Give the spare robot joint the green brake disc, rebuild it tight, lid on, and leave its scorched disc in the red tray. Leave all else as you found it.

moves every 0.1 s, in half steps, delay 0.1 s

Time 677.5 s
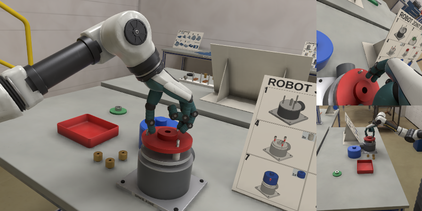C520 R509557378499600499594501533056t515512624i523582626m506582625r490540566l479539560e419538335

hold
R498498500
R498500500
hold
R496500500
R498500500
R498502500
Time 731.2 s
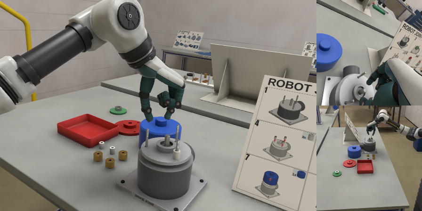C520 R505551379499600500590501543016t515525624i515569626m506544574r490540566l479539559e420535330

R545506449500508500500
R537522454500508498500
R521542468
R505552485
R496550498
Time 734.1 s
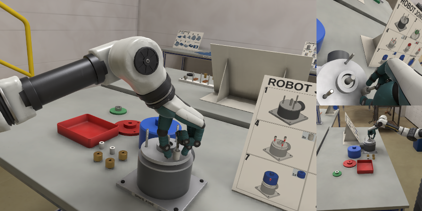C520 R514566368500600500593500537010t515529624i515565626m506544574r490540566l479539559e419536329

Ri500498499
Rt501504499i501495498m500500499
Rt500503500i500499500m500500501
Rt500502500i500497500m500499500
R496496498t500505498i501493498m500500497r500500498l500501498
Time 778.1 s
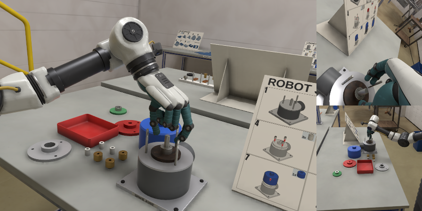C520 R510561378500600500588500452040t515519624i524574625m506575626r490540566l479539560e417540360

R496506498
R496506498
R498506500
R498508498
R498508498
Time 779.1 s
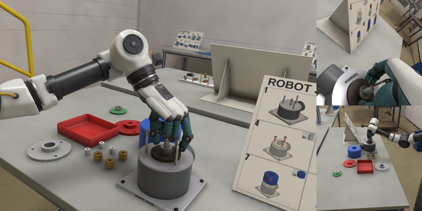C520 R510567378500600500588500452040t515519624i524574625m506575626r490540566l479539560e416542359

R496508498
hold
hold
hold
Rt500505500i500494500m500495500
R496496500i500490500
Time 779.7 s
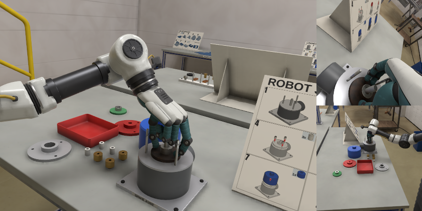C520 R510569378500600500588500452040t515519624i524574625m506575626r490540566l479539560e416543359

Ri500496500m500494500
Rt500503500i500495500m500494500
Rt500503500
Rt500503500
Rt500504500
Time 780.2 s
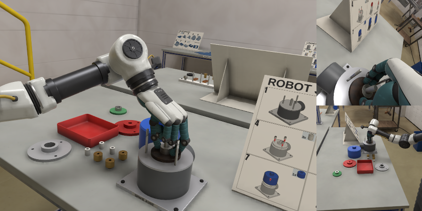C520 R510569378500600500588500452026t515525624i524566625m506566626r490540566l479539560e416543359

Ri500499499m500498499r500500499l500500499
Rt501507498i499497499m500496498r500500497l500500497
Rt501508498i499496499m500495498l501500497
Rt501509498i499495500m500495499r500500497
Rt501507498m500496499r500500497l501501497
Rt500505499i500496499m500497499r500500497
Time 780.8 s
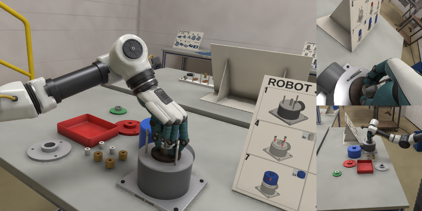C520 R510569378500600500588500452021t515528624i523564625m506564625r490540563l479539557e416543359

Ri500497499r500500497
Rr500500497l500500498
Rt501510498i499496499m500496499r500501498
Rt501513497i499494498m500495498r500501498l500500498
Rr500501498l500501498
Rt501514496i499492498m500493498
Rr499501498
Rl500501499
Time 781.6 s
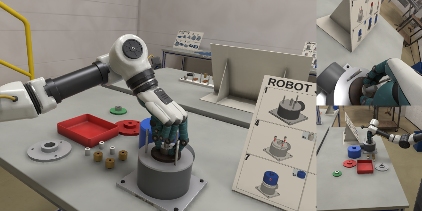C520 R510569378500600500588500452020t515528624i524563625m506563625r490542557l479541552e416543359

hold
Rr500501499
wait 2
R498494498
R498492498
R496490498
R496488498
R496488498
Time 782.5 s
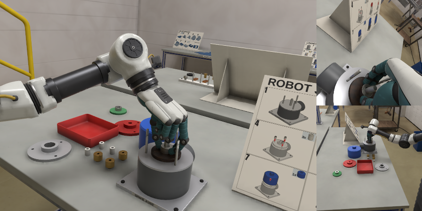C520 R510569378500600500588500452020t515528624i524563625m506563625r490543556l478542551e416543359

R498486498
R498484500
R498484500
R496484498
R496486498
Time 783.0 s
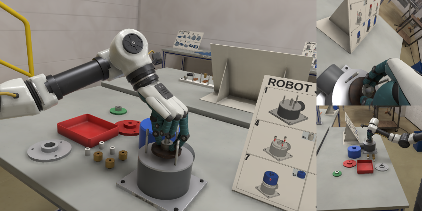C520 R510566378500600500588500452020t515528624i524563625m506563625r490543556l478542551e416542359

R496488498
hold
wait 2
R496490500
R496484500
R498480502
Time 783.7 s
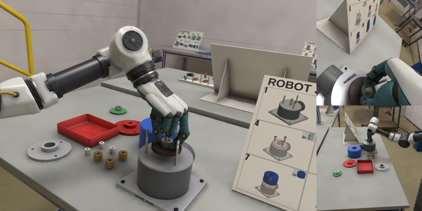C520 R510565378500600500588500452020t515528624i524563625m506563625r490543556l478542551e416541359

R498478500t502515496r500501500
R498478500t502517495i499492497m499493497
R496478500t502519495i499491497m499492497
R496478500t502520494i499490497m499491496
R496478500
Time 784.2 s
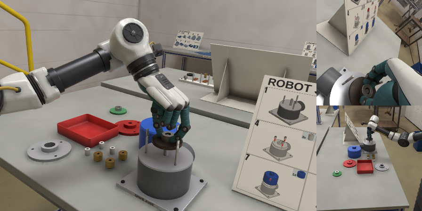C520 R510561379500600500588500452020t515528624i524563625m506562625r490543556l478542551e417540360

R498478500i498490497
R498478500
R496478500
R496478500
R496476500
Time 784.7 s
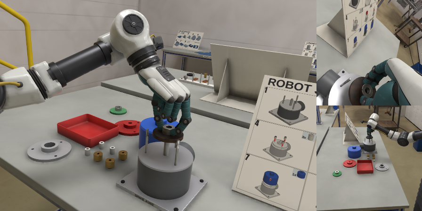C520 R510557379500600500588500452019t515529624i524563625m505562625r490543556l478542551e418538361

R496476500
R496478498
R496482498
R496486498
hold
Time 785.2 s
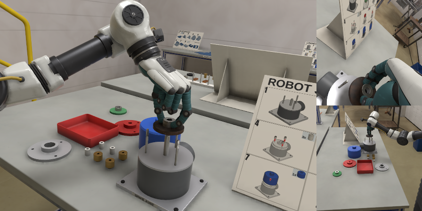C520 R510552379500600500588500452019t515529624i524563625m505562625r490543556l478542551e419536362

R496494500
hold
hold
R477494512500492500500
R458492526500484500500
R444490542500476500500
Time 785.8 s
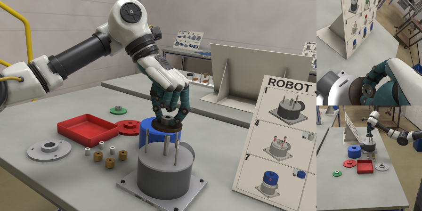C520 R508552380500600500589500455019t515529624i524563625m505562625r490543556l478542551e419537361

R441490548500472500500
R441496548500468502500
R444500544500466502500
R448502542500466502500
R448504542500464500500
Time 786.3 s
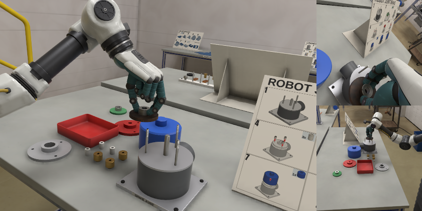C520 R494551392500600500598500480019t515529624i524563625m505562625r490543556l478542551e414545359

R450506543500464500500
R452508545500466500500
R451510547500468502500
R447514548500468502500
R445518552502470500500
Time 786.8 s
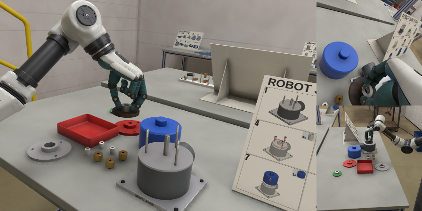C520 R482554403499600499600501509019t515529624i524563625m505562625r490543556l478542551e409552358

R445522554502472500500t502519494i498489496m500492497
R444522558500474500500
R442520560500474500500
R440522562500476500500
R440524560500476500500
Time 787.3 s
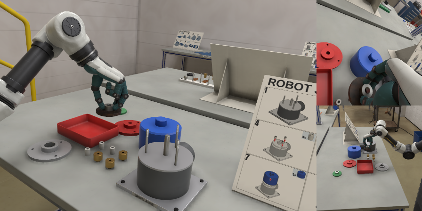C520 R468561417500600500595500532019t514529624i524563625m505561625r490543556l478542551e400559365

R440522560500474502500
R440518558500474502500i498488496m501496498
R440520558502474500500
R441526556502476500500
R449540549500478500500
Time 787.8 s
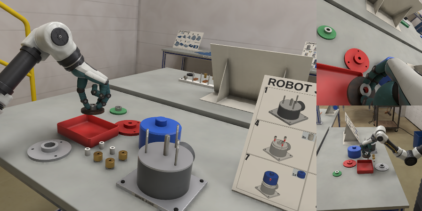C520 R454567432499600500585501552018t514529624i524563625m506560624r490543556l478542551e388564375

R460554540500482500500
R474566525
R487566511
R494556503
R496542498
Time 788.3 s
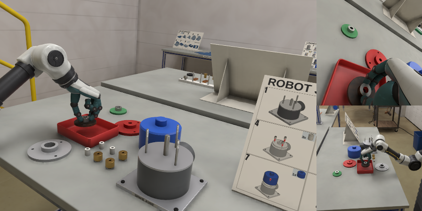C520 R447582440499600499580501560018t514529624i524563625m506560624r490543556l478542551e377569377

R498522498t504518495
hold
hold
hold
R498496500
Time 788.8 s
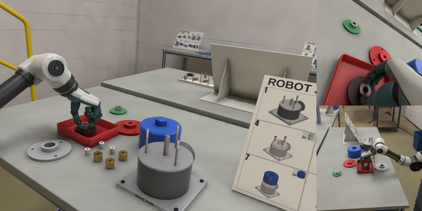C520 R447587440499600500580501560018t514529624i524564625m506560624r490543556l478542551e375571375

R498498498
R500500498
R500502498
hold
R498502498
R500500498
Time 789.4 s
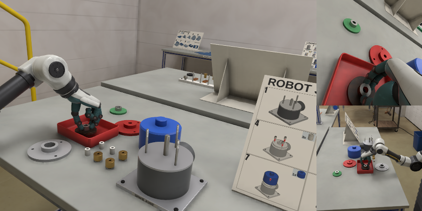C520 R447588439499600500580501560018t514529624i524564625m506560624r490543556l478542551e375571374

R498500498t504518494i498487496m499497499
R498498498
R496500498
R498500498
R498500500
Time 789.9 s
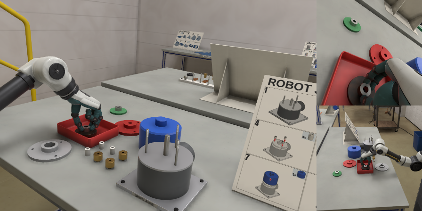C520 R448589439499600500580501560017t515530624i524564626m505560624r490543556l478542551e375571374

R498502500
R498502500
R498496500
hold
hold
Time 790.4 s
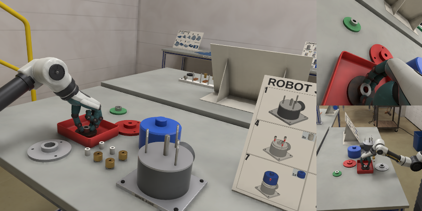C520 R448589439499600500580500560018t515530624i524564626m505560624r490543556l478542551e375571373

hold
hold
hold
Rt502511497i499490497m500498500
Rt500503500i500498500m500499500
Rt500498500i500502500m500502500
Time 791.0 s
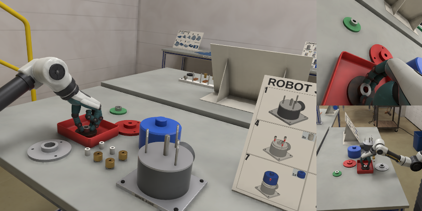C520 R448589439499600500580501560018t515529624i524564626m505560625r490543556l478542551e375571374

Rt500497500i499504500m500504500
Rt500494500i499507500m500509500r500499501l500500501
Rt500490500i500510500m500512500r500498503l500498504
Rt500493500i500507500r500499503l500499503
Rm501505500r500498506l501498505
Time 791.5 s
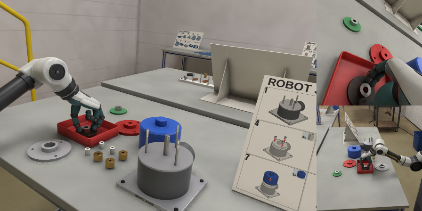C520 R448589439499600500580501560036t515521624i523573626m506571625r490542558l478541553e375571374

Rr500499505l500500503
Rm501501500r500500504l500500503
Rr500500502l500500502
Rr500500502
hold
Rr500500502l500500501
hold
Rl501499501
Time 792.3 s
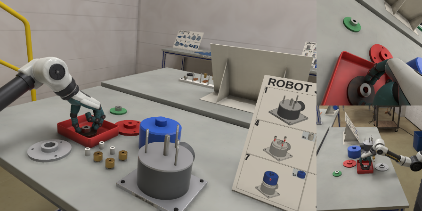C520 R448589439499600500580501560041t514519624i523575626m507575625r490541566l478540559e375571374

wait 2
R496484500
R498470500
R498456502
R496454502
R497454506
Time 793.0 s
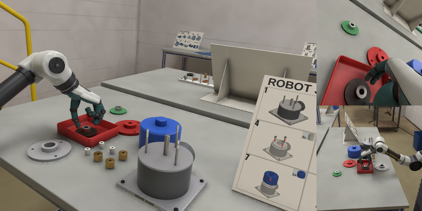C520 R448584439499600500580501560041t515519624i523575626m507575625r490541566l479539559e376570375

R501456512
R502458518
R500462518
R499472514
hold
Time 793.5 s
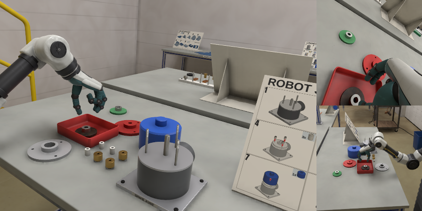C520 R448574443499600500580501560041t515519624i523575626m507575625r490541566l479539559e379566381

R498494500
hold
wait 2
B501500500
B503501500
B505501500
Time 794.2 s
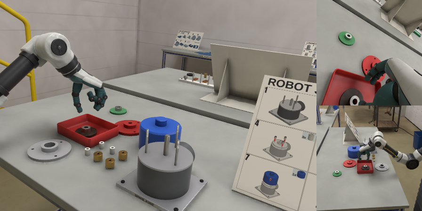C520 R448573443499600500580501560041t515519624i523575626m507575625r490541566l479539559e379565382

B507502500
B509502500
B510502500
B510502500
B510502500
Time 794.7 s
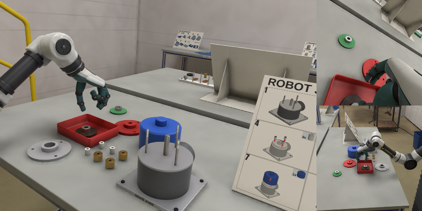C520 R450574447499600500580501560041t515519624i523575626m507575625r490541566l479539559e381565386

B510502500
B509502500
B508502500
B507502500
B505501500
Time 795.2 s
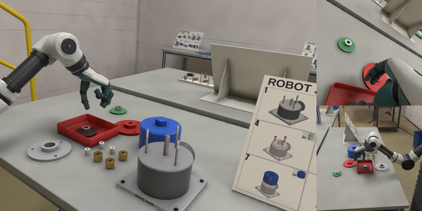C520 R452573452499600500580501560041t515519624i523575626m507575625r490541566l479539559e383565390

B503501500
hold
hold
hold
hold
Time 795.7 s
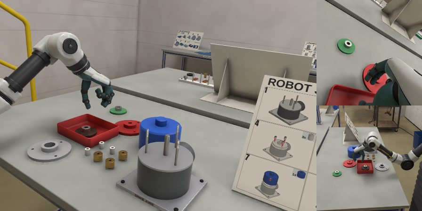C520 R453573453499600500580501560041t515519624i523575626m507575625r490541566l479539559e384565392

hold
hold
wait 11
R502496520500498500500
R508496543500496500500
R514496563500494500500
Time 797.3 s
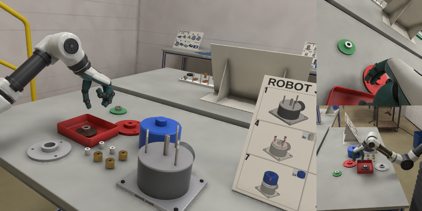C520 R453573455499600500579501561041t515519624i523575626m507575625r490541566l479539559e384565392

R519498572500492500500
R522500578500492498500
R524502580502492498500
R524500582502492498500
R524498582502492500500
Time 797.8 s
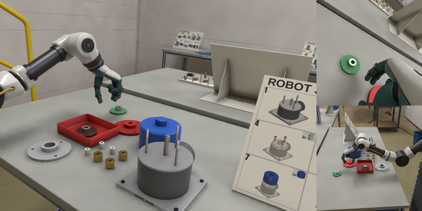C520 R459574474499600499575501566041t515519624i523575626m507575625r490541566l479539559e387554404

R524502580502492498500
R522508576502490498500
R516518563502490498500
R511524549502490500500
R505534530
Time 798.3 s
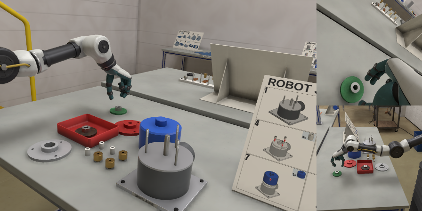C520 R465578492499600499570501572041t515519624i523575626m507575625r490541566l479539559e393536416

R499534514502496498500
R496528502
hold
hold
hold
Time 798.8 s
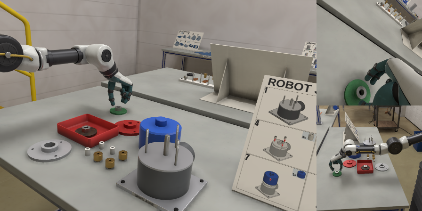C520 R465584495500600500568500574041t515519624i523575626m507575625r490541566l479539559e394528419

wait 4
R498496496
hold
hold
hold
R494498501
R492502503
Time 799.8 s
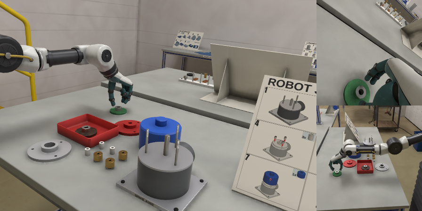C520 R466584495500600500568500573041t515519624i523575626m507575625r490541566l479539559e395529418

hold
hold
hold
R496496498
R496498500
R496500500
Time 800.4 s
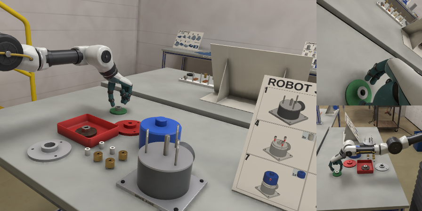C520 R465585495500600500568500573041t515519624i523575626m507575625r490541566l479539559e394528419

R496500498e502498504
R496502498e502508500
R496504498e502512500
R496504498e502512502
R496504496e502514500
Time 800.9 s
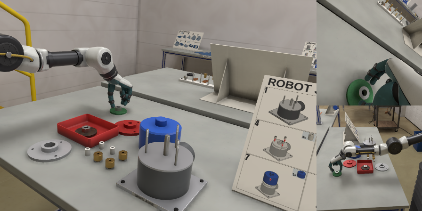C520 R465587496500600500568500573041t515519624i523575626m507575625r490541566l479539559e395528419

R496506496e502514500
R496506496e502514502
R496506498e502512502
R496502498e502512502
R496502498e502508502
